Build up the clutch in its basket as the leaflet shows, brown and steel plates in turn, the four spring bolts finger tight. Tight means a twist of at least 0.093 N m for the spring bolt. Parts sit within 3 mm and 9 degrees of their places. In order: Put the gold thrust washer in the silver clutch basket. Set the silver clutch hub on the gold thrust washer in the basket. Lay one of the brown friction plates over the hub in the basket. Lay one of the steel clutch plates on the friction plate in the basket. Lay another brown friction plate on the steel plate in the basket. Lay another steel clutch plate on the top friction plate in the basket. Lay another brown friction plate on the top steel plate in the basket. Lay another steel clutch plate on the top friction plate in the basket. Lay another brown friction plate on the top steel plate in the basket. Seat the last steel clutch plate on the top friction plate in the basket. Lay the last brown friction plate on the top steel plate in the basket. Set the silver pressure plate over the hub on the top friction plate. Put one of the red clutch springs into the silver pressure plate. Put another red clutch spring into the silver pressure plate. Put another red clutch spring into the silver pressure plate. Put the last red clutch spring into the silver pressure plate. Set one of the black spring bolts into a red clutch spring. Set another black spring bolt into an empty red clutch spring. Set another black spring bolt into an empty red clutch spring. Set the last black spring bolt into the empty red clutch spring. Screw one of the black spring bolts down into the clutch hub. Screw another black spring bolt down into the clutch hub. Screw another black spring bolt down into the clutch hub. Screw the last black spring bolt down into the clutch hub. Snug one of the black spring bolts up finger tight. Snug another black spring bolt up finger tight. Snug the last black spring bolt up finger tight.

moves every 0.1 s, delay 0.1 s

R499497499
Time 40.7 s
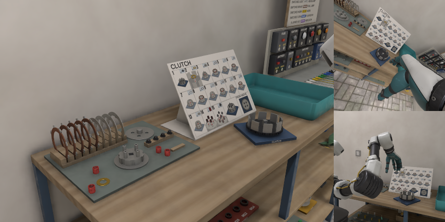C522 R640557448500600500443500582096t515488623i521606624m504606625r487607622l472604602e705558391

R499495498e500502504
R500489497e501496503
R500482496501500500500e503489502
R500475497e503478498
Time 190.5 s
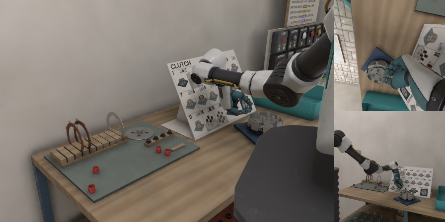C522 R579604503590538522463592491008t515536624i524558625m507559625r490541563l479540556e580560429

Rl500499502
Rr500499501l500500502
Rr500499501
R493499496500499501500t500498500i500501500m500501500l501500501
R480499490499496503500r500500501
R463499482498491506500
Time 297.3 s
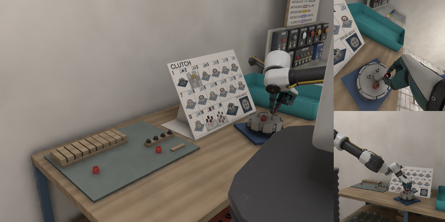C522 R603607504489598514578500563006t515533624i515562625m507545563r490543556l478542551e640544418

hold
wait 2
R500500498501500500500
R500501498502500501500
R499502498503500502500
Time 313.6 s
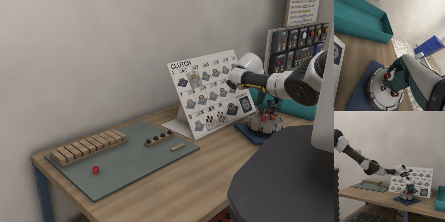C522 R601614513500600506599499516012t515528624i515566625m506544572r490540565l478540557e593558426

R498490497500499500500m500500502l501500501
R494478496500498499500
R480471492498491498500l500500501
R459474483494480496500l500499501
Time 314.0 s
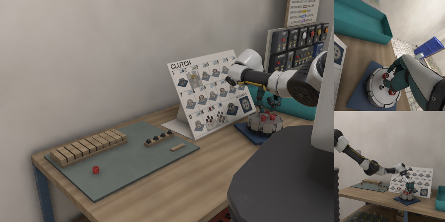C522 R599609513501600506598498518012t515528624i515566625m506544574r490540566l479540558e595558426

R441481475491472496500
R434487470490469496500
R433491469491468497500
R436495468491469498500
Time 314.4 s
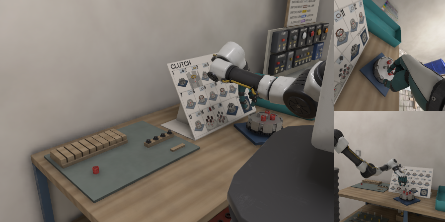C522 R577602503506600496584497554012t515528624i515566625m506544574r490540566l479539559e591564420

R436498467491469500500
R436500467492469501500
R436503468492469502500
R436504468493469503500
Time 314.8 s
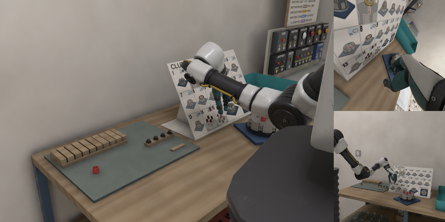C522 R550602490510599488553505584012t515528624i515566625m506544574r490540566l479539559e580570412

R436504468493468503500
R436504468494467504500
R436504468494466505500
R437505467495465505500
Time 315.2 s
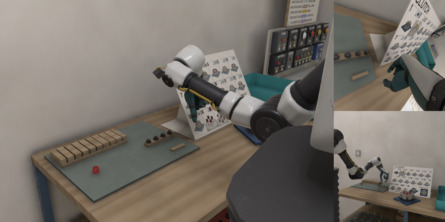C522 R524604478513598483510515598012t515528624i515566625m506544574r490540566l479539559e567573402

R438505467496464505500
R438505467496464506500
R437505466497464507500
R439507465498464508500
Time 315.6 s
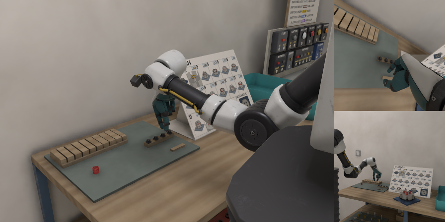C522 R498607465514598484461520590012t515528624i515566625m506544574r490540566l479539559e555573394

R437507464499463509500
R439508465501464509500
R439507465503464509500
R442507465504465509500
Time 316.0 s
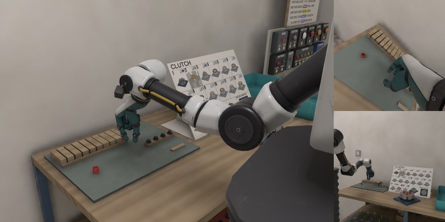C522 R476610453511599489424515563012t515528624i515566625m506544574r490540566l479539559e545569388

R447508467504469509500
R457510471504475508500
R472514480503484506500
R487516490502492503500
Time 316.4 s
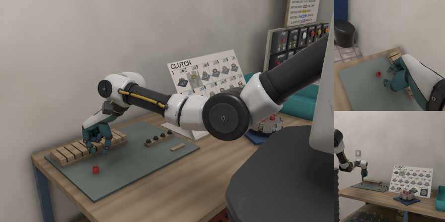C522 R452614439502600499402502522012t515528624i515566625m506544574r490540566l479539559e537562386

R498515497
R501507499
hold
hold
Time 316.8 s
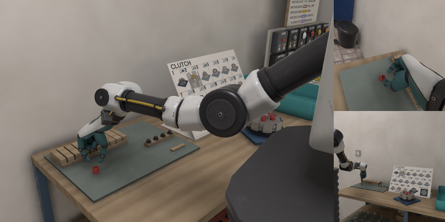C522 R450619438500600500402500518012t515528624i515566625m506544574r490540566l479539559e535561386

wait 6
R501498500
hold
R500498500
R500499499
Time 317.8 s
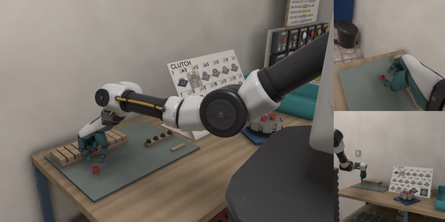C522 R450620438500600500402500518012t515528624i515566625m506544574r490540566l479539559e535561386

hold
hold
R500507497t500497501i500503500
R500515497500500501500
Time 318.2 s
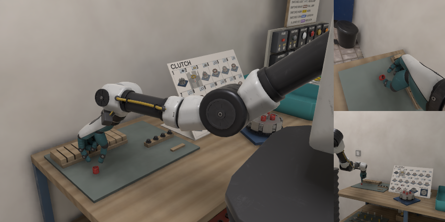C522 R450620439500600500402500518012t515528624i515566625m506544574r490540566l479539559e535560386

R500517497
R501512499t500499500
R501506498
hold
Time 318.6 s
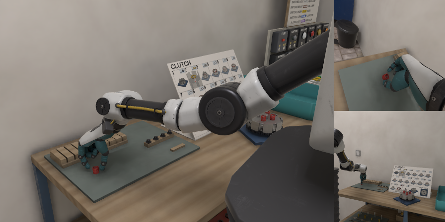C522 R450626438500600500402500518016t515525625i516569625m506544574r490540566l479539559e535560387

hold
hold
hold
Rt500506500i500495500
hold
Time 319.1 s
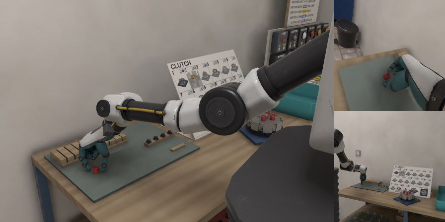C522 R450627438499600500402500518016t515525625i516569626m506544574r490540566l479539559e535560387

Rt500506500i500495500
Rt500505500i500495500
Rt500505500i500495500
Rt500502499i500498499
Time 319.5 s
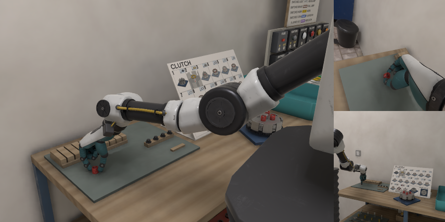C522 R450627438499600500402500518007t515532625i516563626m506544574r490540566l479539559e535560387

Rt500506498i500494498m500500499r500500499
R500499499t501510497i502490497m500500497r500500497l501500498
Rt501512496i502489496
Rm500500497r500500497l501501497
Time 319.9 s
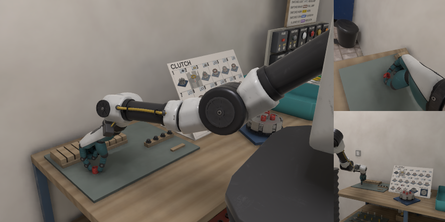C522 R450627438499600500402500518005t515532624i516562625m507544572r490540564l479539558e535560387

Ri501489497m500500497r500500497
Rm500500497r500500497l501500498
Rm500500497r500500497l500500498
hold
